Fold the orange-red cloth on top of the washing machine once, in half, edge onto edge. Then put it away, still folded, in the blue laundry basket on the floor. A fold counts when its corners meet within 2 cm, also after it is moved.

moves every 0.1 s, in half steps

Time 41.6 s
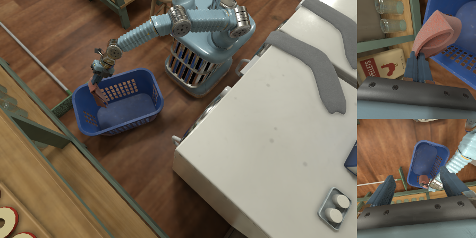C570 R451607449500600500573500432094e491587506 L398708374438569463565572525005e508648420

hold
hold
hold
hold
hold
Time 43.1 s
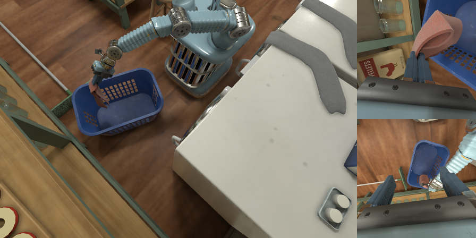C570 R451608449500600500573500432094e491588506 L398710373438569462565572525005e508650419

R504534499e499538496 L500532500e500542498
R504544499e500542500 L502542500e500548498
R502552501e499544506 L502550501e498552500
R502550501e499544504 L502550501e498552500
R502544501e500544498 L500544502e498550500
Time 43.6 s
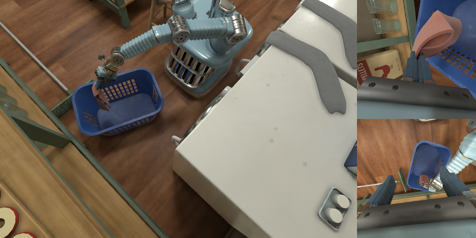C570 R451620449500600500573500432094e491599507 L398722373438569463565572525005e508661419

R504540499e501544496 L502540500e500548498
R504540499e499544496 L502538500e500546498
R504538499e499544496 L502536500e500546498
R502538501e499544496 L502538501e500548500
R502540501e499544496 L502540500e500548500
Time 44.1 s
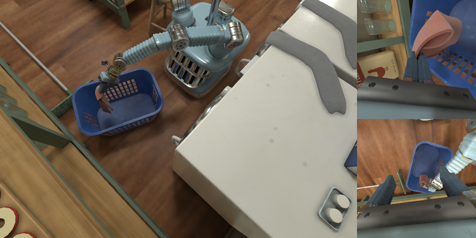C570 R451631449500600500573500432094e491610507 L398733373438569462565572525005e508672419

R502542501e499546496 L500540502e500548500
R502542500e499546496 L500540500e500548500
R502542500e499546496 L502542500e500548500
R502542500e499544496 L502542500e500548498
R504540501e500544498 L502540501e500548498
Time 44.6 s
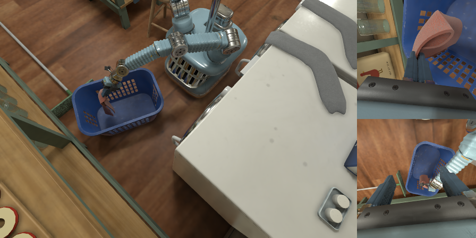C570 R451643449500600500573500432094e491621507 L398745373438569463565572525005e508684419

R504540501e501544496 L502538500e500548500
R502542500e501546496 L502540500e500548500
R502542500e499546496 L500540500e500550500
R502540500e499546496 L500540500e500548500
R502540501e500544498 L502540500e500548500
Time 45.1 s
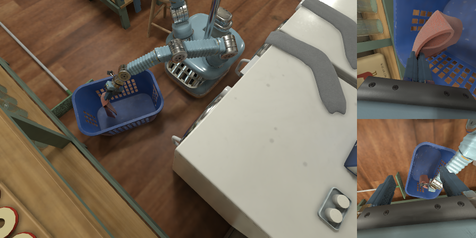C570 R451655449500600500573500432094e491633507 L398756373438569463565572525005e508695419

R502540501e500544498 L502540501e500546500
R502536501e501544494 L500536502e500544498
R502528500e499544488 L500526500e501540498
R502518500e499534488 L502516500e501530498
R502506500 Le498514499
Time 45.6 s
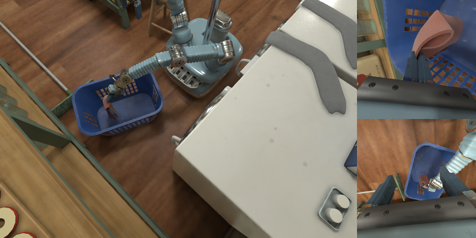C570 R451663449500600500574500432094e491644506 L398765373438569462565572525005e509705419

hold
hold
hold
hold
hold
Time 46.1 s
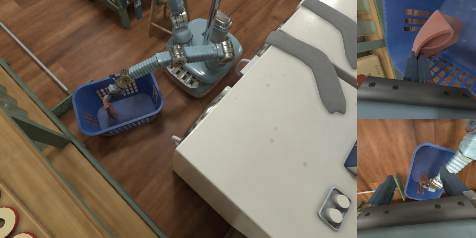C570 R451664449500600500573500432094e491644505 L398765374438569463565572525005e509705419

hold
hold
hold
hold
hold
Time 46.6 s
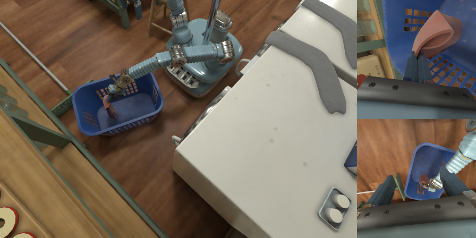C570 R451664449500600500573500432094e491644505 L398765374438569463565572525005e509705419

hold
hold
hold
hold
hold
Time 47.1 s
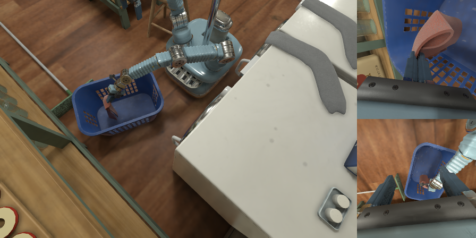C570 R451664449500600500573500432094e491644505 L398765374438569463565572525005e509705419

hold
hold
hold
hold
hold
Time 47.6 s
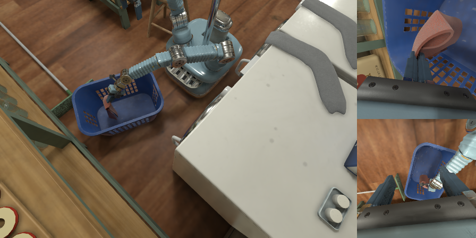C570 R451664449500600500573500432094e491644505 L398765374438569463565572525005e509705419

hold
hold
L504542501503500495500
L511586502505502488500
L522606507506500484500
L533590510508500484500
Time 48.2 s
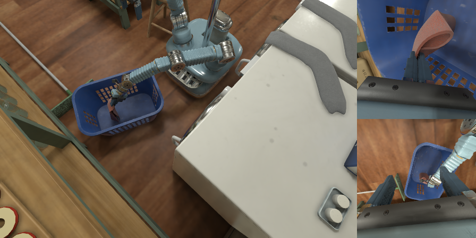C570 R451664449500600500573500432094e491644505 L401781374444575465571565528005e507714418

L544580518509500479500
L552576520510500475500
L559572525511500471500
L566568525513500468500
L568566525513500468500
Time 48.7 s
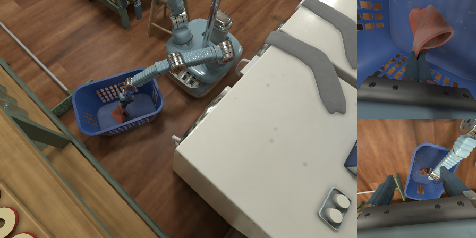C570 R451664449500600500573500432094e491644506 L415801380463589473584544533005e507717417

L566564525511500471500
L557562523510500473500
L555562522510500475500
L552562518509500477500
L550560519507500480500
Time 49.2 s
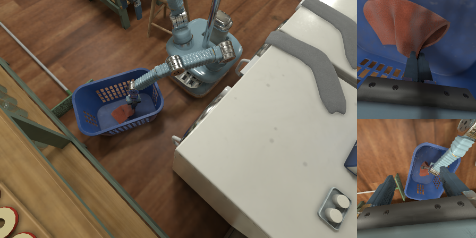C570 R451664449500600500573500432094e491644505 L429818385484597481591522535005e507723416

L550558521507500480500
L553554522507500480500
L550542519506500484500
L545532518505500486500
L543522514503500489500
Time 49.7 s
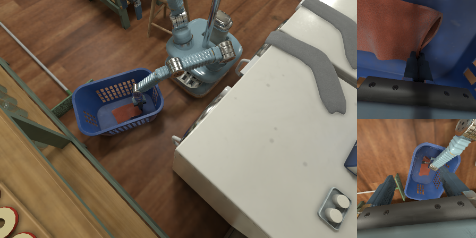C570 R451664449500600500573500432094e491644505 L441830390498599486593507536005e507727416

L539518515504500491500
L525508508
L511500503501500498500
hold
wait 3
L498498500
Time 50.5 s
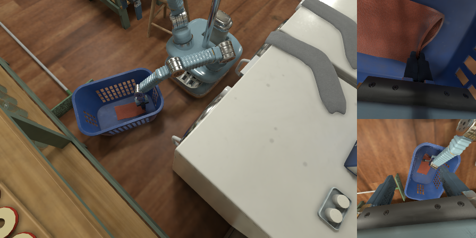C570 R451664449500600500573500432094e491644505 L445832392501599487593504536005e507726415

hold
hold
hold
L500496500500500500523
hold
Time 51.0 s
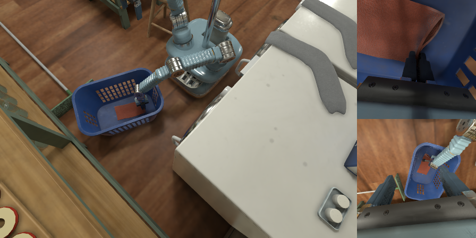C570 R451664449500600500573500432094e491644505 L445832392501599487593504536016e507726415

hold
hold
L507490502501500498500
L514478505504500491500
L514460507503500489500
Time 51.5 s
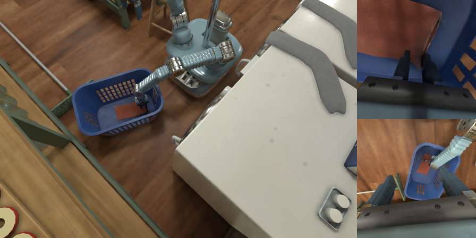C570 R451664449500600500573500432094e491644505 L446830392505599489593500536028e507725415

L509446504502500493500
L498428500
L483410498499500502500
L468398497498500507500
L460396497496500509500
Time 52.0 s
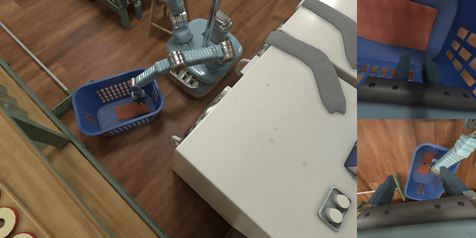C570 R451664449500600500573500432094e491644505 L443809392503599488593501536028e508712416

L459396500496500509500
L460396504497500511500
L461396509497500511500
L460396514497500511500
L459398516497500511500
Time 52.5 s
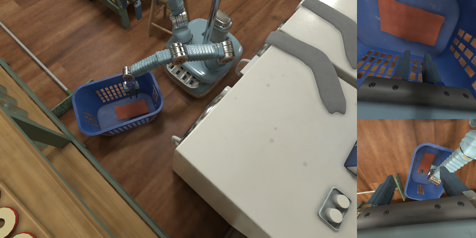C570 R451664449500600500573500432094e491644505 L432784394494599485593511536028e510701420

L458400521497500511500
L454402523495500512500
L453402528495500512500
L464424523496500509500
L482460512
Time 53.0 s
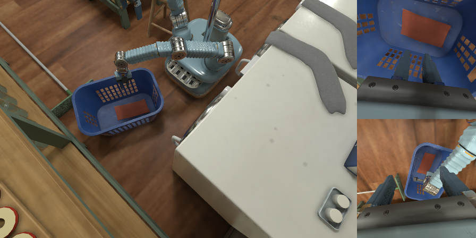C570 R451664449500600500573500432094e491644505 L422762400485597481591520535028e509698426

R502498500
hold
hold
hold
hold
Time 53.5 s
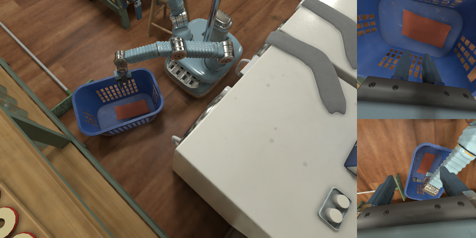C570 R451664449500600500573500432094e491644505 L421762400485597481591521535028e509698426

hold
hold
hold
hold
hold
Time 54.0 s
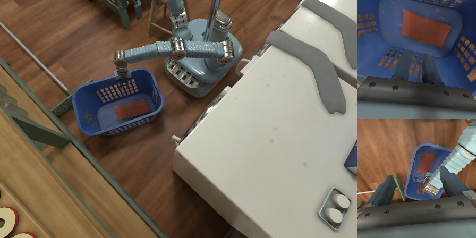C570 R451664449500600500573500432094e491644505 L421762400485597481591521535028e509698426

done
